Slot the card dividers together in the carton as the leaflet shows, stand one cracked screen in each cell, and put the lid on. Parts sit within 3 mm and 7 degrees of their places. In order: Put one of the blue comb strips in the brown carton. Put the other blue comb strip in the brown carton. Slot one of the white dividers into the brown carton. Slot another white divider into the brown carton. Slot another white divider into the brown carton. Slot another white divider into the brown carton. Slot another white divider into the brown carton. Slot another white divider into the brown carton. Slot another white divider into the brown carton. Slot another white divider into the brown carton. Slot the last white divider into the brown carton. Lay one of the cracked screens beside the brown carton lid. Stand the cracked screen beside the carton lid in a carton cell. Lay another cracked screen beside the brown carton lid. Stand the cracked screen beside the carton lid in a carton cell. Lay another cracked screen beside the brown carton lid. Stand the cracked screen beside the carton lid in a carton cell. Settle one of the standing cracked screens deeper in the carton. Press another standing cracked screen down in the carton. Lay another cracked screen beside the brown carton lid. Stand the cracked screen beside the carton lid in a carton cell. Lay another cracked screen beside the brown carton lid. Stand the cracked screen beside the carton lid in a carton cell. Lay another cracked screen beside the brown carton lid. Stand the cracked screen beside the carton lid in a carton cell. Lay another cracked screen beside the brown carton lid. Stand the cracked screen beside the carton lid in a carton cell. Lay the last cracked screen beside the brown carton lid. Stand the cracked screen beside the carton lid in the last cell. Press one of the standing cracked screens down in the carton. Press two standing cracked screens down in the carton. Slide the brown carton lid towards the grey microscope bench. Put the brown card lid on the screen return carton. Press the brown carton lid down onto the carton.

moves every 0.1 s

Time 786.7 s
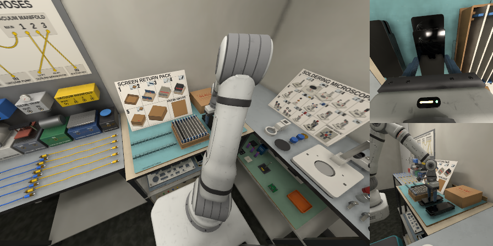C546 R543643391501600500408501461067e530525321 E477546

R500490500
R500492500
R500495500
hold
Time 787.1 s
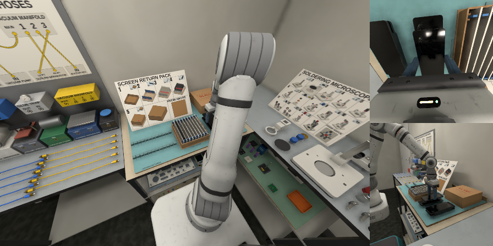C546 R543640391501600500408501461067e529524319 E477546

hold
hold
R500494500
R500487500
R500477500
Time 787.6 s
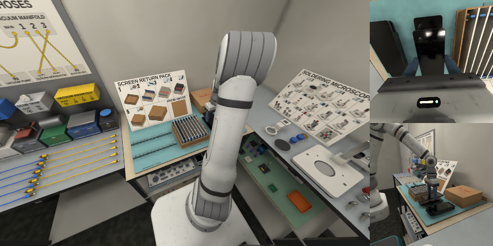C546 R543638391501600500408501461067e529524317 E477546

R500472500500501500500
R500471503500504500500
R500476506500507500500
R500486511500512500500
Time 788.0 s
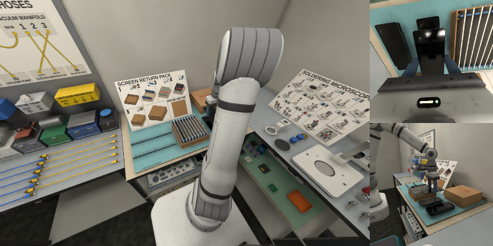C546 R543626392501600500406501466067e528522313 E477546

R500495513500517500500
R500500515500519500500
R500501516500519500500
R500500516500519500500
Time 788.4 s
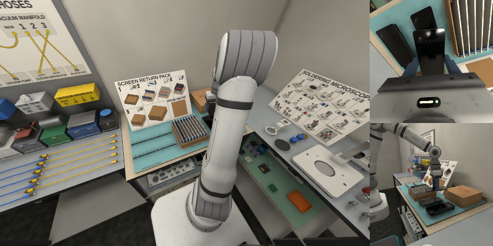C546 R543625398501600500400501490067e529523317 E477546

R500500516500519500500
R500500515500519500500
R500500515500519500500
R500500516500519500500
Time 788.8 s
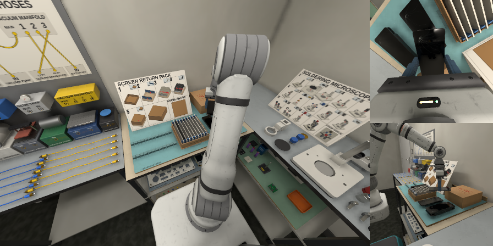C546 R543625404501600499402501518067e529526323 E477546

R500500516501519500500
R500500516501519500500
R500500516500519500500
R500500515500519500500
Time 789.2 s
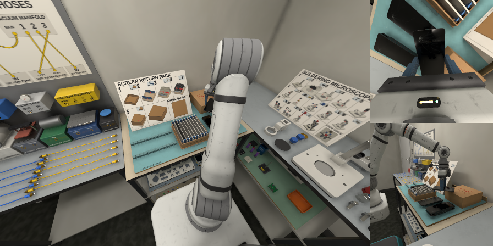C546 R543625410501600500409501541067e530529328 E477546

R500500515500519500500
R500499515501519500500
R500500516500520500500
R500500515500520500500
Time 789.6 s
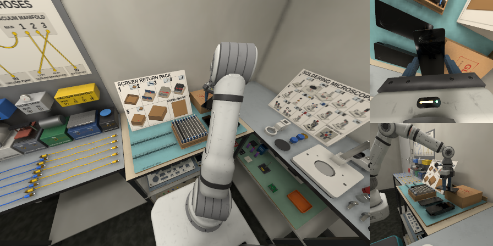C546 R543625417500600499426501567067e530532333 E477546

R501500515500519500500
R501499515501519500500
R500500515501518500500
R500500513500516500500
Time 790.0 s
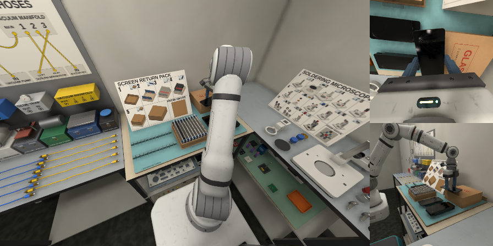C546 R543625423500600499444501583067e530535337 E477546

R500501511500513500500
R500503508500510500500
R500507505500506500500
R500510502500503500500
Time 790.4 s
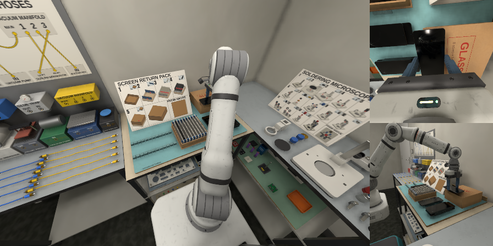C546 R543626427500600499460501591067e531538341 E477546

R500511501
R499509500
R500507500
R500504500
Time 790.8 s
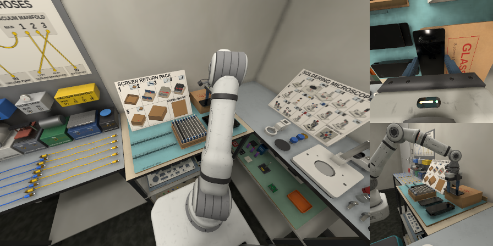C546 R542631428500600499461501592067e531539342 E477546

hold
R500500499
hold
R500500499500500500514
R500500500500500500510
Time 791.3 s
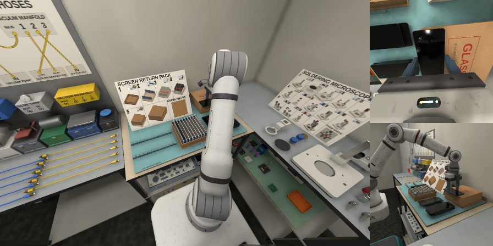C546 R542631428500600499461501592067e531539342 E477546

hold
hold
R500500500
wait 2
R500498500502500501500
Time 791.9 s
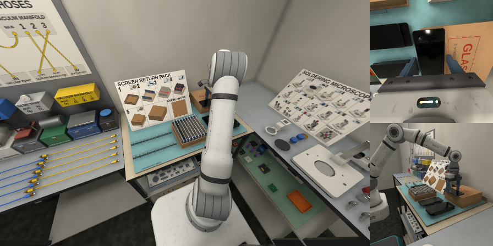C546 R542631428500600499461501592077e531539342 E477546

R500495499504500502500
R501493498508500503500
R502493497511500505500
R502494496514500506500
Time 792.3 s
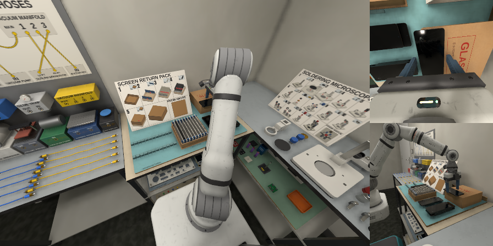C546 R543629427496599509461490592077e532535337 E477546

R502496495515500507500
R502497494516500507500
R502498494517500507500
R502498494517500507500
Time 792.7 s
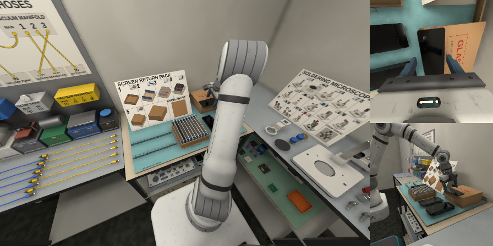C546 R543628425486594531463466586077e533529327 E477546

R502498494517500507500
R503499495516500507500
R502500495516500507500
R502501495516500507500
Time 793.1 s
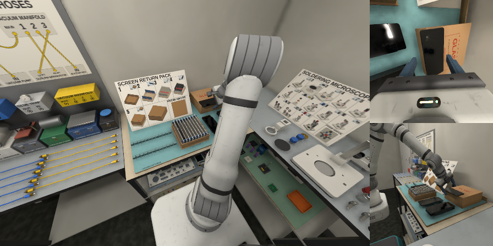C546 R544628423477582552468443576077e535526320 E477546

R502501495517500507500
R502500496517500507500
R502500497517500507494
R501500498517500507500
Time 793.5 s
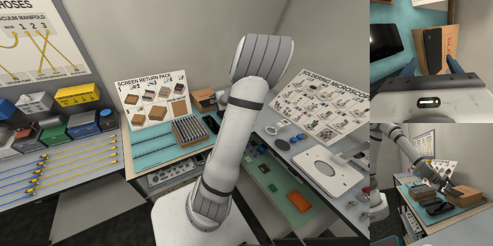C546 R545628421470565569475424560074e538525319 E477546

R501501498517500507494
R502501498517500507494
R501501498517500507494
R501501499517500507494
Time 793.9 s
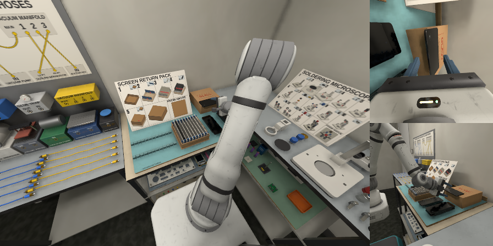C546 R546629420465546581482411543062e543528323 E477546

R500501500517500507494
R500501500516500507494
R500500500515500506494
R500500501512500505494
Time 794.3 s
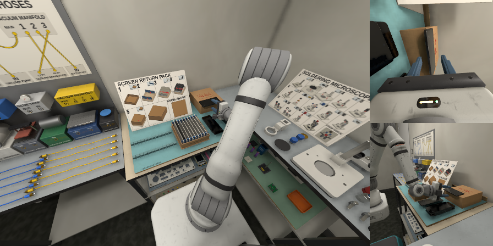C546 R546629420461520590492402519050e549535330 E477546

R499501503508500503494
R497501506504500502494
R496501507502500501494
R497500505501500500494
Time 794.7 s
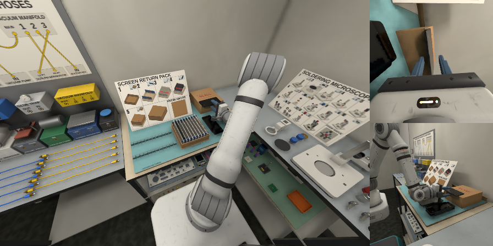C546 R545630422461512591496401511038e551538335 E477546

R499500502
hold
hold
R500500500500500500494
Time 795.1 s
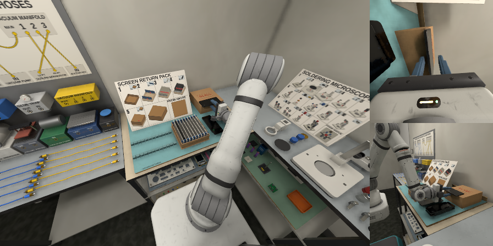C546 R545630422461512591495401511031e551538335 E477546

hold
R500500500500500500494
hold
R500500500500500500494
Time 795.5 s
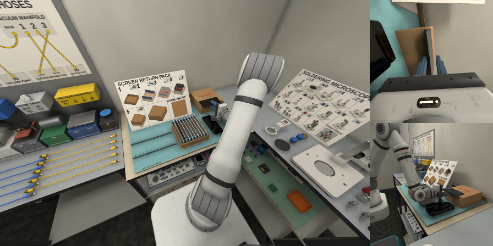C546 R545630422461512591495401511019e551538335 E477546

hold
R500499500500500500494
hold
R500500500500500500496
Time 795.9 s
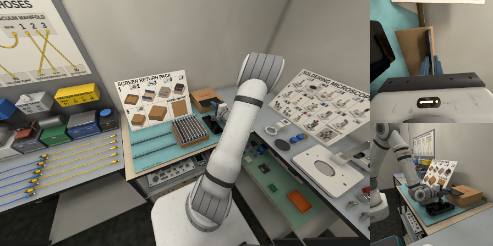C546 R545630422461512591495401511007e551538335 E477546

R500500500
R500500500500500500497
hold
hold
R500500500500500500504
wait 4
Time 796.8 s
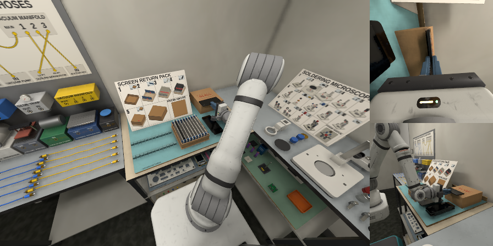C546 R545630422461512591495401511006e551538335 E477546

R500494499
R501487498
R500476497500499500500
R499470496499498499500
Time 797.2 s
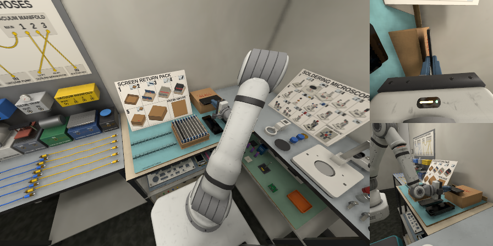C546 R545625421461512591495401511006e549535331 E477546

R494473492498496495500
R488480488497493491500
R484489485496489489500
R481495484495488487500
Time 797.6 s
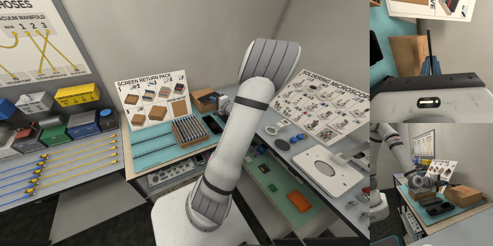C546 R541617417454520586484402514006e544528321 E477546

R481498483494487486500
R480498482494487485500
R482498482494487485500
R482498482494487486500
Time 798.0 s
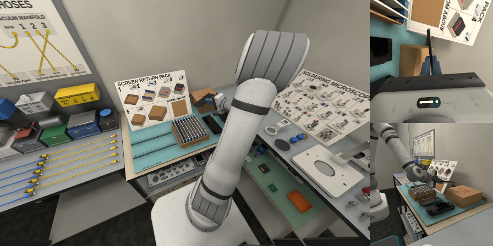C546 R533616410445538575461410517006e539523313 E477546

R482498482494487486500
R482498482494487486500
R482498482494487486500
R482498483494487486500
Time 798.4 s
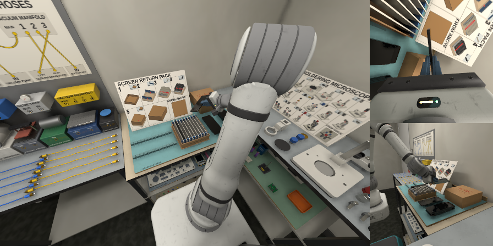C546 R526615402442555560441421515006e533519305 E477546

R482498483494488486500
R483497482494488486500
R484497481494487486500
R484497481494487486500
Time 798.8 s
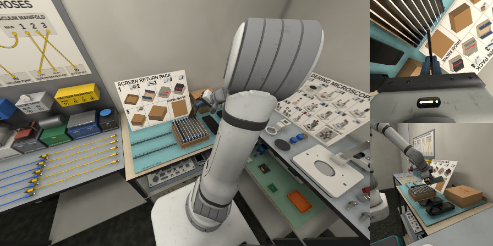C546 R518614394447573543422438508006e528517298 E477546

R483498482495487486500
R483497482495487486500
R484497482494487486500
R484497481494487486500
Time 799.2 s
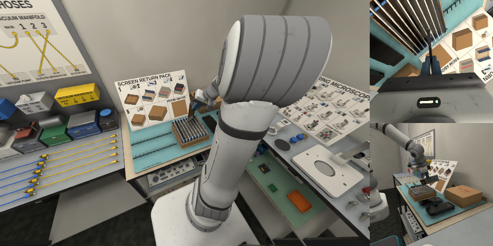C546 R512613386456586528410456497006e524516292 E477546

R484497482494487486500
R484497482494488485500
R485497482494488485500
R485497481494487486500
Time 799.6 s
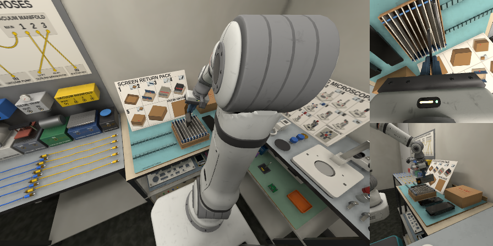C546 R506612380470594516405472485006e522515288 E477546

R486496482494487486500
R486496483494487486500
R487496484494488487500
R488497485495490489500
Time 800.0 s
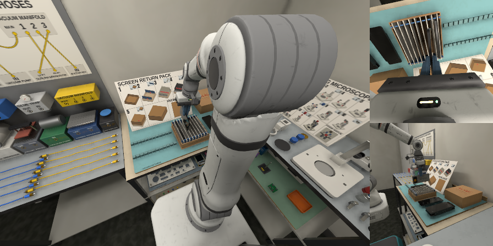C546 R500610372490599503406491467006e520515287 E477546

R491503488496492491500
R493510492497494494500
R496517496498497497500
R499519499499499499500
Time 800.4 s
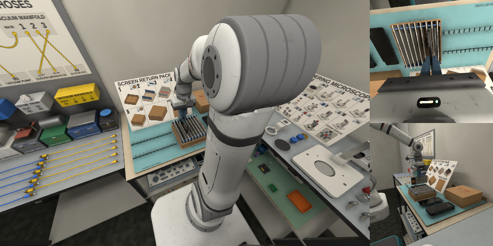C546 R497615369498600499408497461006e519515289 E477546

R500518499
R500514500
R500508500
hold
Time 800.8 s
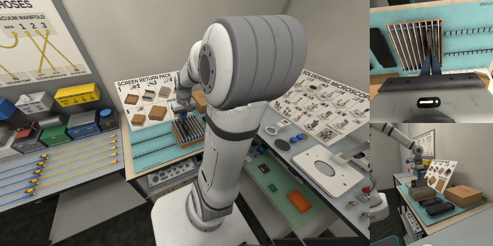C546 R497620369497600499408497461006e518516292 E477546

R500500500
hold
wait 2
R501501499
R501503498
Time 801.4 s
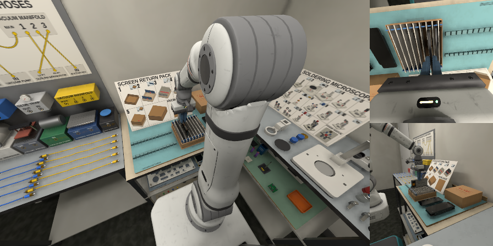C546 R497620369497600499408497461006e518516292 E477546

R501505498
R500507499
R500510500
R499512500
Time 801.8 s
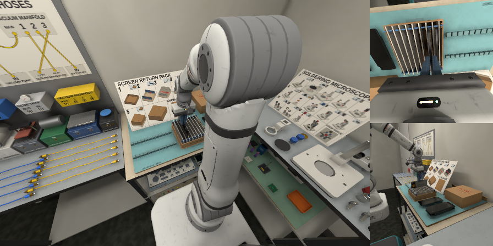C546 R498624369497600499408497461006e518516293 E477546

R500514500
R500515500
R500515500
R500512500
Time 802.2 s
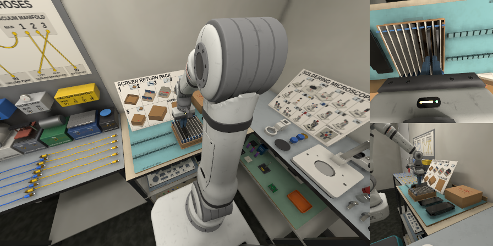C546 R497630369497600498408497461006e517517297 E477546

R500509500
R501507500
R500507500
R500506499
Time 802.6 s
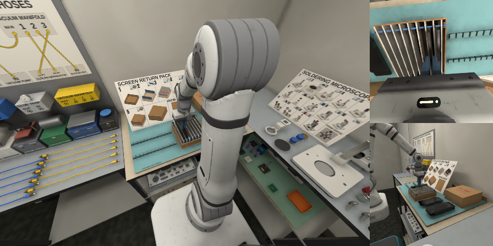C546 R497634369497600499408497461006e516517299 E477546

R500506500
R500505500
R500503500
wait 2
R500502500500500500515
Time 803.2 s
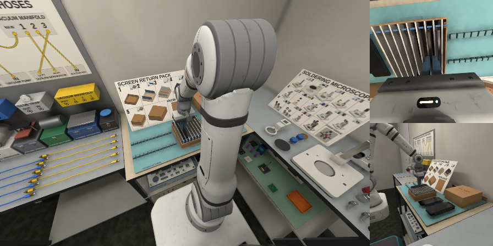C546 R497635369497600499408497461006e516518300 E477546

R500502500500500500504
hold
hold
hold
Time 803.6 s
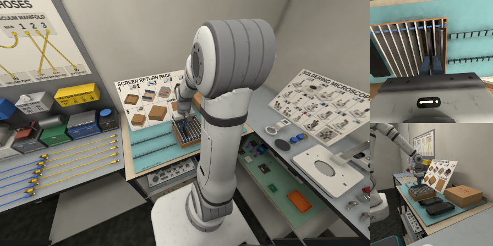C546 R497635369497600499408497461010e516518300 E477546

hold
hold
hold
R500495499
R501490499
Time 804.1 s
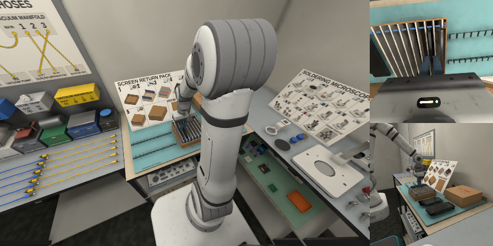C546 R497634368497600499408497461010e516517300 E477546

R501486500
R502484501
R509485503
R519487506500500499540
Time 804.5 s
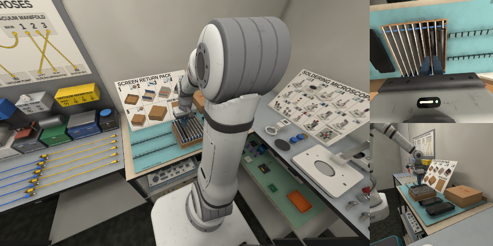C546 R500628369497600499408497461010e517517296 E477546

R533492512500500499540
R543497516500500499540
R549501518500500499540
R551502519500500499540
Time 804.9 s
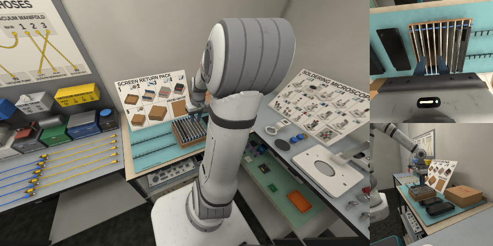C546 R515627375498600499408498461030e520517299 E477546

R552502519501500499540
R552501519501500498539
R549502517
R543504515
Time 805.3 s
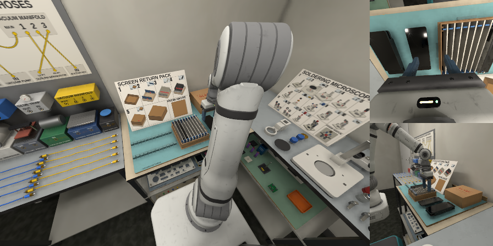C546 R538628383500600499408499461071e525519306 E477546

R532509512
R521515508
R510521504
R504524501
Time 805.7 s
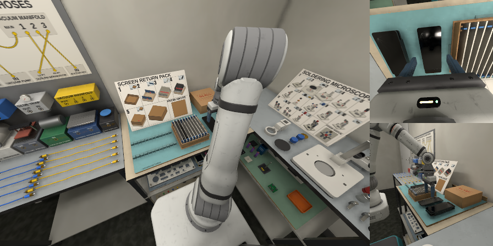C546 R546634386500600499408500461078e529521312 E477546

R500525500
R500524500
R500519500
R500514499
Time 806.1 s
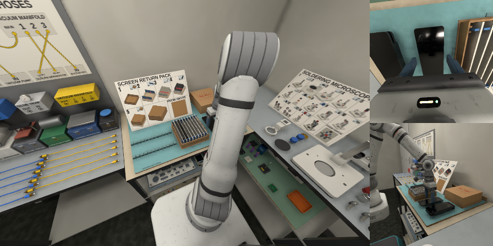C546 R546643386500600499408500461078e530524318 E477546

R500511499
R500509500
R500505501
hold
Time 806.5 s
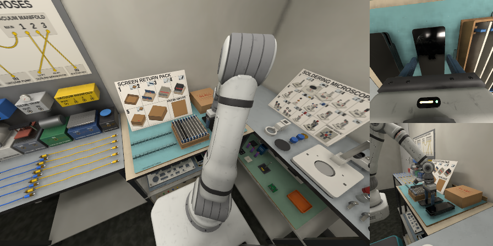C546 R546647386500600500408500461078e531525320 E477546

hold
hold
R500500500500500500494
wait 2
R500499500500500500494
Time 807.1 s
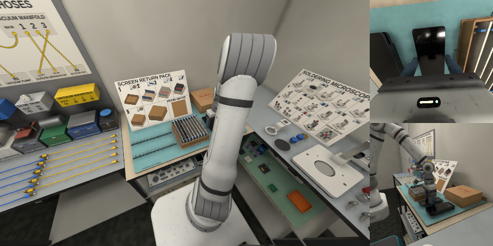C546 R546647386500600500408500461072e531525320 E477546

hold
R500499500500500500494
hold
R500500500500500500494
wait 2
R500494500
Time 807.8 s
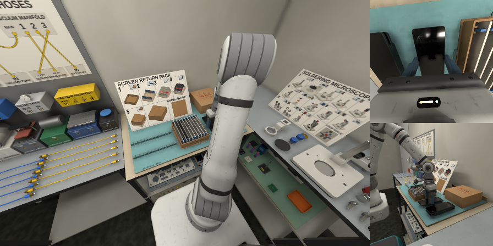C546 R546646386500600499408500461067e531525320 E477546

R500487500
R500477500
R500470500
R500467499
